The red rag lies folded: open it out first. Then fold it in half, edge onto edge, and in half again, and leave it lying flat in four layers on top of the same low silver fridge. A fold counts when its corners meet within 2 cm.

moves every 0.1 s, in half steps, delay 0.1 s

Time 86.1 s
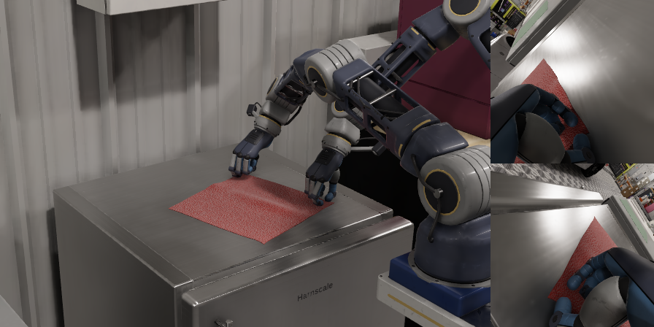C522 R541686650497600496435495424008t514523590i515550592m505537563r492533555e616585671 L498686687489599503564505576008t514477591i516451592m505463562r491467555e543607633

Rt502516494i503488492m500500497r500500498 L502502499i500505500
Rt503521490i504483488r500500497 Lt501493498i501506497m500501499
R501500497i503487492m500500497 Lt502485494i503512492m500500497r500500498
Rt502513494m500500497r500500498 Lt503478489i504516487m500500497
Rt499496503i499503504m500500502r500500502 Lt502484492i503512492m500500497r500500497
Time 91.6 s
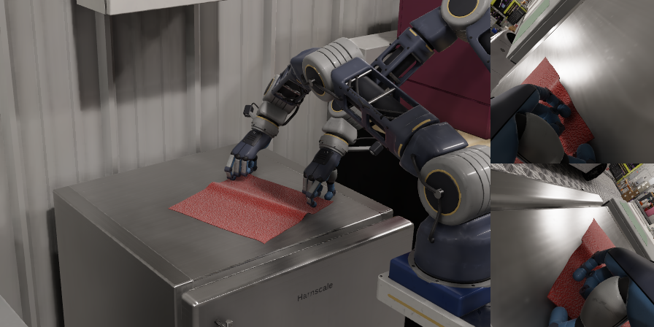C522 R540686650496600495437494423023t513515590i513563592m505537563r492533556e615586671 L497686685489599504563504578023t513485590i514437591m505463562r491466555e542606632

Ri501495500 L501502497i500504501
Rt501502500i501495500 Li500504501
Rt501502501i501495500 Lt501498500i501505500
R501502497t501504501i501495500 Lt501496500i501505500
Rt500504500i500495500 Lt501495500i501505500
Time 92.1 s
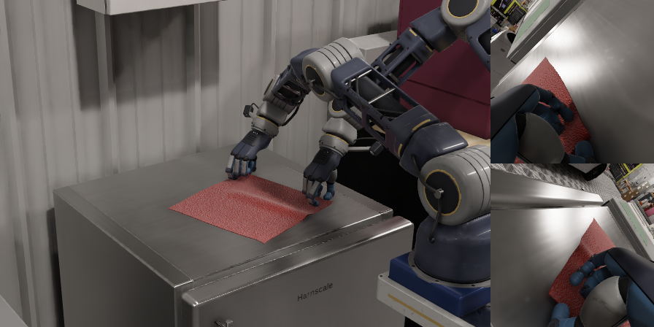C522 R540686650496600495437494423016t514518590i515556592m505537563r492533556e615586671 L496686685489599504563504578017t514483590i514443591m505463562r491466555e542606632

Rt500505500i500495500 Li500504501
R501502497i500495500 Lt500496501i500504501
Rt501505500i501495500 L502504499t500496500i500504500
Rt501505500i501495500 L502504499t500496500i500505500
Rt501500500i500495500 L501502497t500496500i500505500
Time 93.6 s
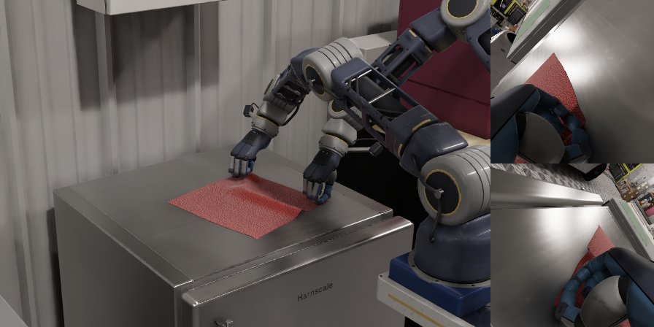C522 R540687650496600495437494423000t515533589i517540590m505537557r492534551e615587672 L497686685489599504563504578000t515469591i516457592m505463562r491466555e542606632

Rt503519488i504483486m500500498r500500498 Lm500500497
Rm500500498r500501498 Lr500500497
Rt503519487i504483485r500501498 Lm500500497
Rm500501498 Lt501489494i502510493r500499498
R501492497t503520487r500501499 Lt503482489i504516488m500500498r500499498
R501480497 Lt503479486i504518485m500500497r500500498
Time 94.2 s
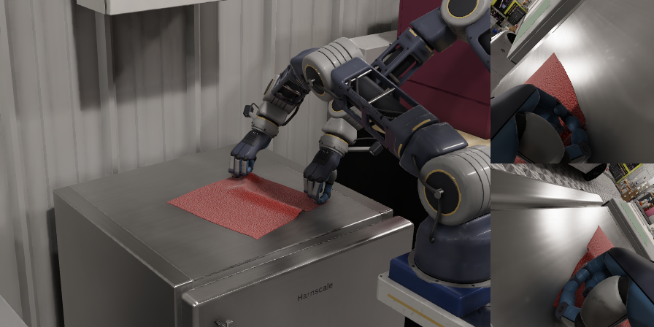C522 R540686650496600495437494423000t514533590i517540591m506537553r492535548e616586671 L496686685489599503563504578000t515470591i516458591m506463558r491465552e542606632

R500480500t504520487r500501499 Lr500500498
R500490500i505482484r500501499 Lm500500498r500499498
Rt503514492i503488489m500500501r500500501 Lt503479486m500500498r500499498
Rt499498499i499506498m500500503r500499504 Lr500499498
Rt498482501i497522501m500500506r500499504 Lm500499498
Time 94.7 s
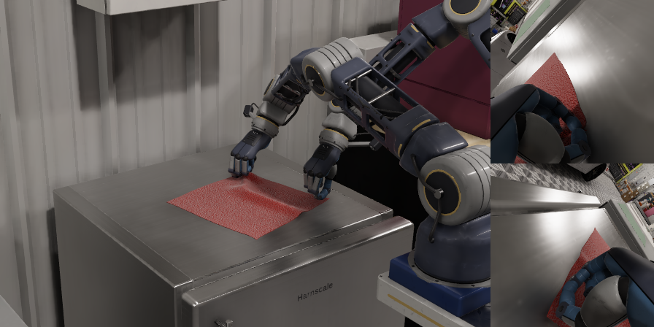C522 R540684650496600495437494423000t514533590i516540591m506538553r492536548e616585670 L496686685489599504563504578000t515470591i516458591m506463554r491464548e542606632

Rt498477502i497525501m500499508r500499505 Li504518484
Rt498481501i497520501r500499505
Ri499511499m500500504
Rt500496499
Ri500502500r500500501
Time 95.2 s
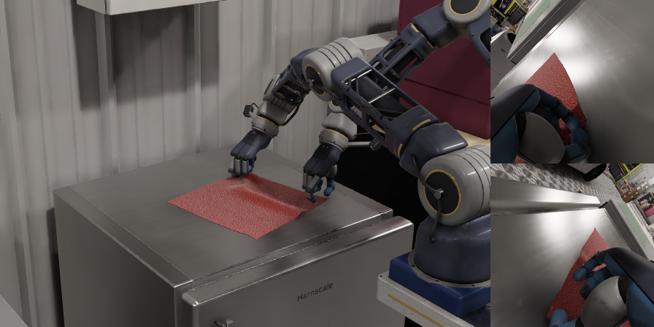C522 R540684650496600495437494423029t512511591i513568591m506537562r492534555e616585670 L496686685489599504563504578000t515469591i516458591m506462553r491464547e542606632

hold
Rt501499500
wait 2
R491500504502496499500
R483504510503492497500
R485512509
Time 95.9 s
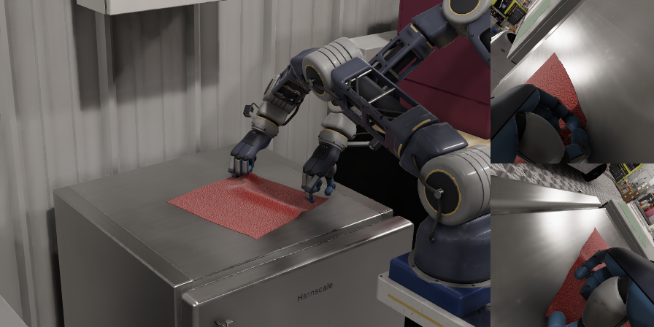C522 R538684651496600496439494421031t513509591i513569591m506537563r492534555e613586670 L496686685489599504563504578000t515469591i516458591m506462553r491464547e542606632

R492516506
R496510502
hold
hold
hold
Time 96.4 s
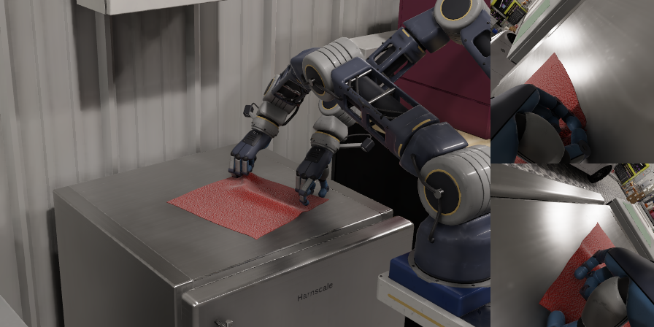C522 R536686652498600497440496420031t513510591i513569591m506537563r492534555e612587670 L496686685489599504563504578000t515469591i516458591m506462553r491464547e542606632

Rt498501500
hold
R501504497
hold
R501504497500500500500
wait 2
R502504499t500505500i500495500
hold
Rt501506500i501495500
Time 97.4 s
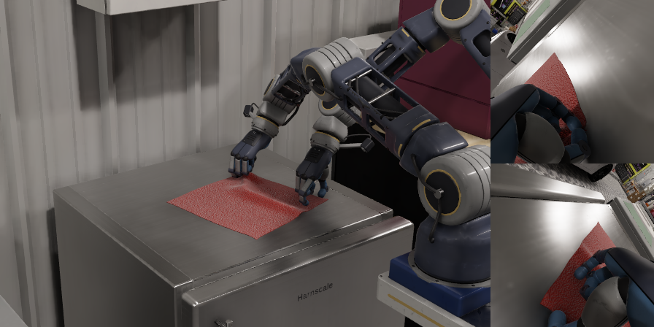C522 R536686652498600497439496421028t513511591i513567592m506537563r492534555e612587670 L496686685489599504563504578000t515469591i516458591m506462553r491464547e542606632

Ri501495500
Ri501495500
R503504497i500495500
Rt500502500i500495500
R504504498t500503500i500495500
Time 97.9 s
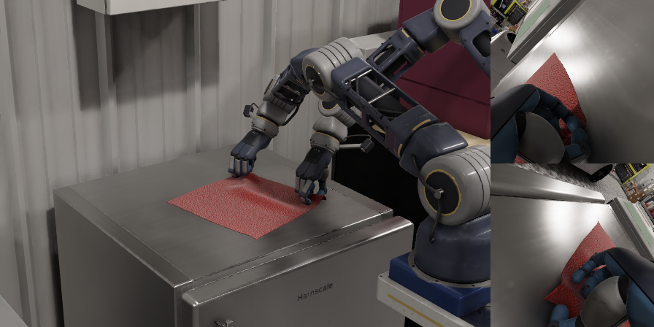C522 R536686652498600497439496420019t513516590i514559591m506537563r492534555e612588670 L496686685489599504563504578000t515469591i516458591m506462553r491464547e542606632

Rt501503500i501495500
R502504499t501504501i501496501
Rt501504501i500496501
Rt500504501i500496501
Rt500504500i500496500
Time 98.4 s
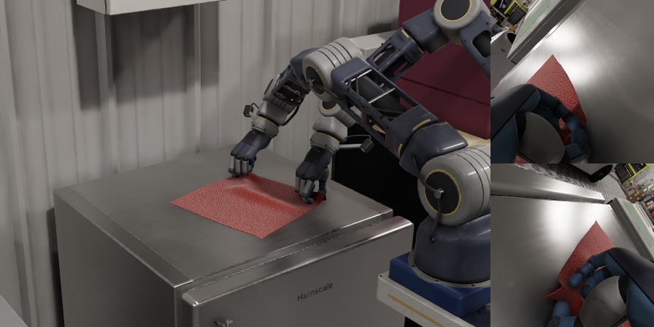C522 R536686652498600497439496420011t514521590i515552591m506537563r492534555e612588671 L496686685489599504563504578000t515469591i516458591m506462553r491464547e542606632

Rt501504500i501496501
Rt501504500i501496501
Rt500504500i500496501
Rt500504500i500496501
R504504498t500504501i500496501
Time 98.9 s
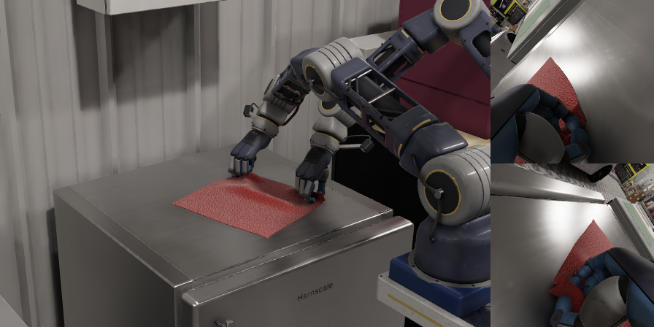C522 R536687652498600496440496420002t514526590i516545591m506537563r492534555e611588671 L496686685489599504563504578000t515469591i516458591m506462553r491464547e542606632

Rt500504500i500501501
Rt501504498i501497498
Rt501513494i502490494m500499497r500500498
Rt503519489i504484489m500500497
Rt503519489i503485489r500500497
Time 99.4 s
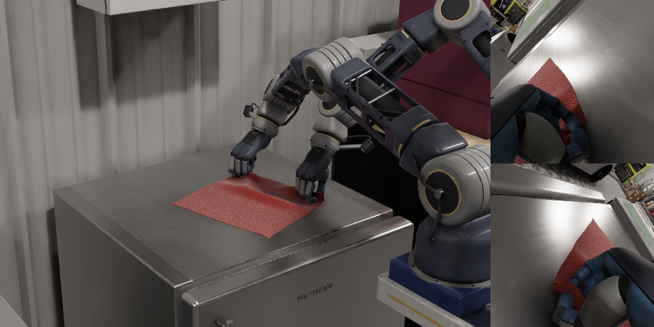C522 R536687652498600497439496421000t515529589i516541589m506537560r492534554e612588671 L496686685489599504563504578000t515469591i516458591m506462553r491464547e542606632

Rt503519489i504485489m500500497
Rr500500498
Rt503520489i504484489r500500498
Rt503520488m500500497r500500498
Ri504484488r500500498
Rt503521487m500500498r500500498
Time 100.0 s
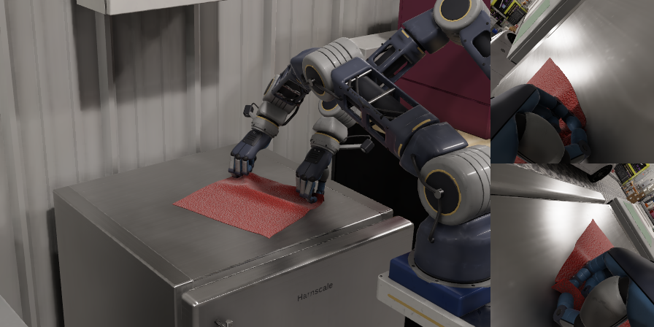C522 R536687652498600497440496420000t515529590i516541590m506538556r492534550e612588671 L496686685489599504563504578000t515469591i516458591m506462553r491464547e542606632

Rm500500498r500501498
Rm500500498
Ri504483487m500500498r500501499
Rm500500498r500501499
hold
Rr500501499
R500500496502500499500 L498494496502500499500
R494484487506500495500 L492480488506500495500
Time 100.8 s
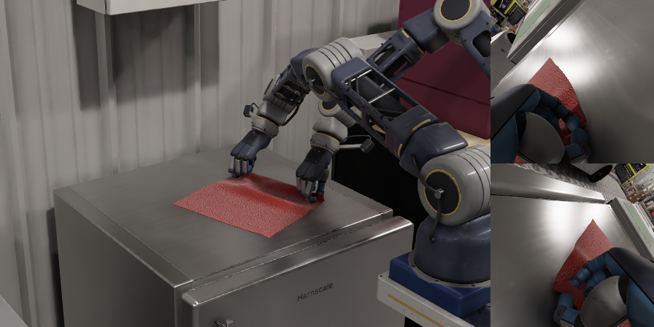C522 R536687652498600497439496421000t514530590i516541590m506538553r492536547e611588670 L496686685489599504563504578000t515469591i516458591m506462553r491464547e542606631

R488468479512500492500 L485466483510500493500
R486460474512500492500t503522486i504483486 L482458480512500492500
R486460475511500490500 L484460479513500490500
R485462478513500490500 L484460479513500490500
R486466480511500490500 L484464481509500491500
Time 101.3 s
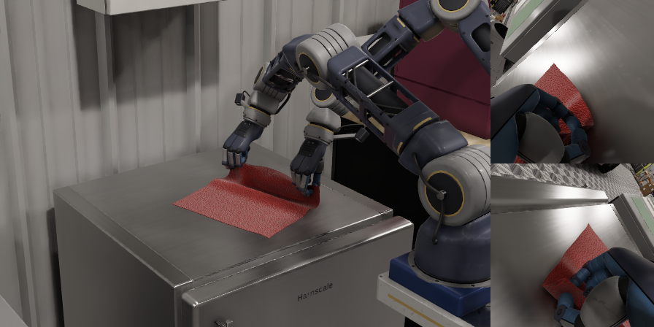C522 R533678647505600507440508421000t514530591i516541590m506538553r492536547e605577658 L492677680497599514563491578000t515470591i516459591m506462553r491464547e537595622

R494480487 L492480488506500495500
hold
L502498499500500500500
Lt503478485
hold
hold
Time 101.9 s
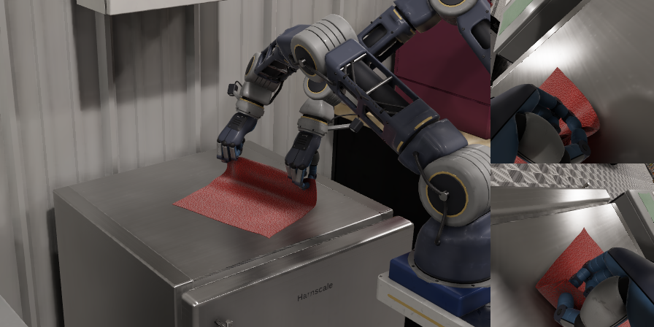C522 R531675645509599510440513421000t514530591i516541590m506538553r492536547e604575655 L491674679500599517562486577000t515469591i516458591m506462553r491464547e536592619

R492484482512500492500 L485486483507500490500
R481472465522500485500 L471474465516502482500
R474472459526500484500 L465474457521502479500
R475482461525502482500 L470484459523502478500
R473490462525502482500 L471494461524502480500
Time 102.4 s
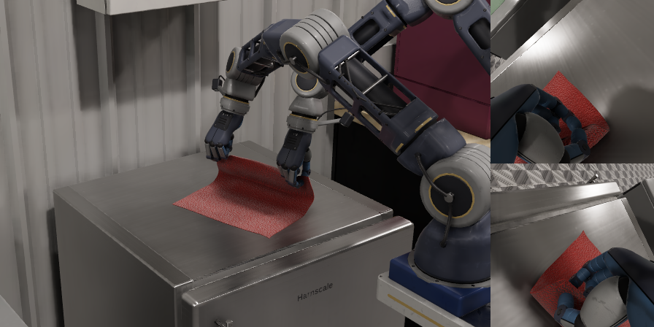C522 R527670638521594527443534425000t514530591i516541591m506538553r492536547e595570639 L484670671515594531559466573000t515469591i516459591m506462553r491464547e528587606

R473500462525500482500 L471502461524502480500
R473510462525500482500 L473508462524502480500
R474518463525500482500 L474516463523502483500
R477522464525500482500 L475522465523502483500
R478524466523500483500 L479526468523502483500
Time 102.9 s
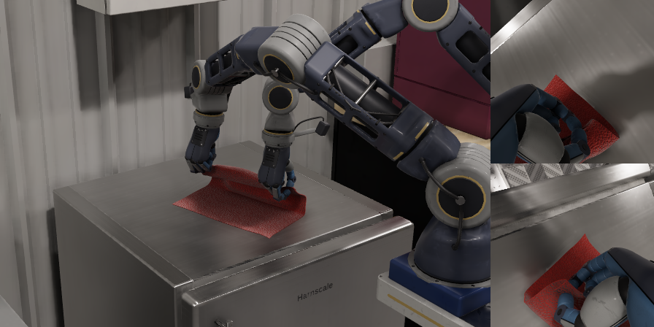C522 R520673629537580547451559436000t514530591i516541591m506538553r492536547e580575622 L477673662532581550552441562000t514469591i516459591m506462553r491464547e518589589

R487516477515498491500 L486516480515502491500
hold
R503498501500500500500
L501498497500500500500
R502498499
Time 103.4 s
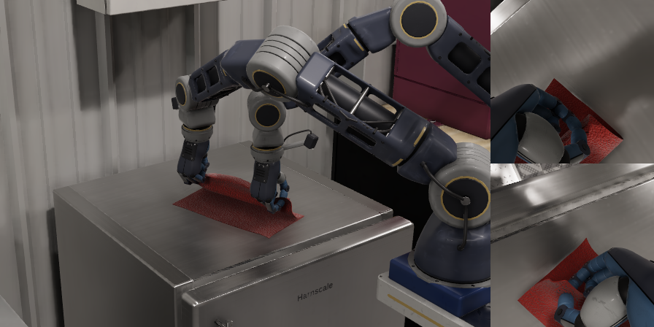C522 R518675627540575552454566440000t514530591i516541591m506538553r492536547e576578618 L475675659536576555550435557000t514469591i516459591m506462553r491464547e515591584

hold
R502498499
L502496499
R501500497 L501498497
R495510489504500498500 L493508490503500497500
R489520481506500495500 L487520482506500495500
R488522479505500496500 L486522480506500495500
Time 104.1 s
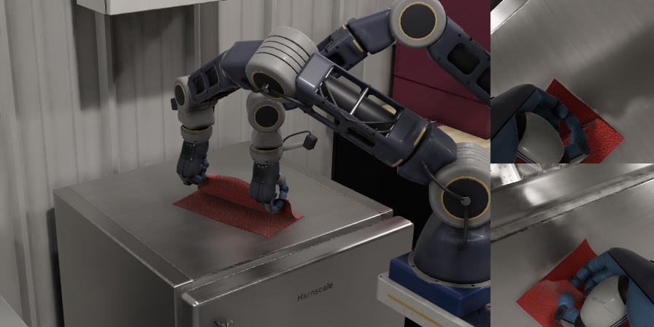C522 R517677625541574553455567441000t514530591i516541591m506538553r492536547e574581616 L474677658537574556549433556000t514469591i516459591m506462553r491464547e513593582

R489520481503500497500 L488520484505500496500
R490520483 L491518485
R491516485 L493514485
R497508493 L496506491
R501500497501500502500
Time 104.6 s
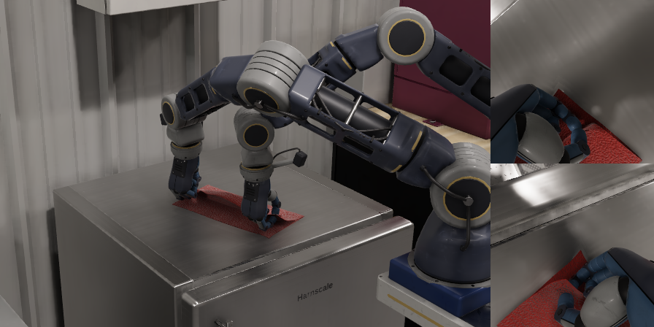C522 R513682621543572555456569443000t514530591i516541591m506538553r492536547e570585613 L471682654539572558547431554000t514469591i516459591m506462553r491464547e511596579

L502498499
hold
hold
R502498499
L503498501
hold
L503498501
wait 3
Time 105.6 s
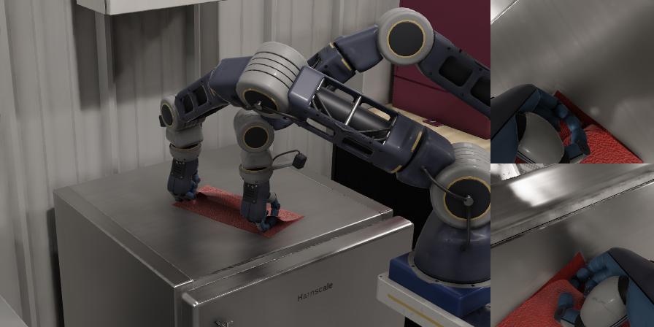C522 R513682621542572555456569443000t514530591i516541591m506538553r492536547e570585613 L471682654539572558547431554000t514469591i516459591m506462553r491464547e511596580

Rt504519488i504485488m500500501r500500501 Lt503481486i504516486m500500501
Rt502510494i501496495m500499504r500499504 Lt501491493i501505494m500501504r500501503
Rt501497500i499509500m500499507r500498506 Lt500503498i499491499m500500506r500502506
Rt500493501i498514501m499499508r500499505 Lt500508501i498486501m500500506r500500506
Rt500491502i497514502m499500506r500499504 Lt499511502i497485502m500500505r500500505
Rt500494500r500499503 Lt500507501i498492501m500501504r500501503
Rt500498499i498508501 Lt500502500i499495501
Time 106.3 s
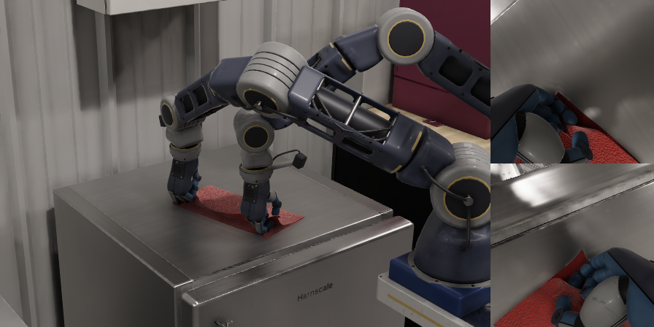C522 R513682621542572555456569443008t514524591i515552590m505536562r492534554e570585613 L471682654539572558547431554009t514477591i515447591m506463561r491465555e511596580

Lt500500499i499496501
Ri498507502
Ri498507503
Ri498507503 Li499495501
Ri498508502 Li499495502
Ri498508502
hold
Rt500498500i498510502 Lt500502500i499493501
R502500499500500500500t499491501i497519500 L503498497498500501500t499509501i497484500
R501494497496500502500t499490501i497521500 L502492495497500503500t499510502i497482500
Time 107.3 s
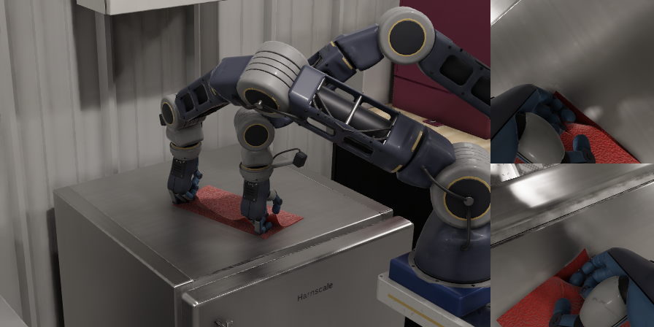C522 R513681621542573554455569443012t514522590i514556591m505536563r492534555e571584614 L471681654538572558548431554012t514478590i514443591m506464562r491466556e511596580

R503492497495500503500i497519499 L499488494495500504500t499507500i497484499
R503490497495500503500t500497499i498513499 L499486494494500505500i499489499
R501484497495500503500i499507500 L499482494494500505500
R500478496494500505500i500500501 L499476494492500506500i500504501
R499470494491502509500i501491501 L497470493490500507500i501508501
